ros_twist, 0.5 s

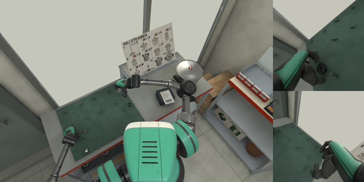R 506 -77 266, -6 16 -99, 98 20 -2, 26, tips 17 19 107, 17 75 108, 6 43 74, -10 40 66, -21 39 60. L 494 310 44, 0 -1 -100, -100 2 0, 58, tips 15 -10 125, 24 -83 125, 6 -83 126, -10 -40 66, -21 -39 60. Base. Camera -74 149 1252, 46 -28 -84, -52 -85 0

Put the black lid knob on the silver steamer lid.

right_twist: {linear: {x: 0.000, y: 0.000, z: 0.000}, angular: {x: 0.00, y: 0.00, z: 0.00}}
right_gripper: {position: 0.025}
right_thumb: {thumb_x: 0.000, thumb_y: 0.000, thumb_z: 0.000}
right_index: {index_x: 0.000, index_y: 0.000, index_z: 0.000}
right_middle: {middle_x: 0.000, middle_y: 0.000, middle_z: 0.000}
right_ring: {ring_x: 0.000, ring_y: 0.000, ring_z: 0.000}
right_little: {little_x: 0.000, little_y: 0.000, little_z: 0.000}
left_twist: {linear: {x: 0.000, y: 0.000, z: -0.024}, angular: {x: 0.00, y: 0.00, z: 0.00}}
left_gripper: {position: 0.058}
left_thumb: {thumb_x: 0.000, thumb_y: 0.000, thumb_z: 0.000}
left_index: {index_x: 0.000, index_y: 0.000, index_z: 0.000}
left_middle: {middle_x: 0.000, middle_y: 0.000, middle_z: 0.000}
left_ring: {ring_x: 0.000, ring_y: 0.000, ring_z: 0.000}
left_little: {little_x: 0.000, little_y: 0.000, little_z: 0.000}
cmd_vel: {linear: {x: 0.000, y: 0.000}, angular: {z: 0.000}}
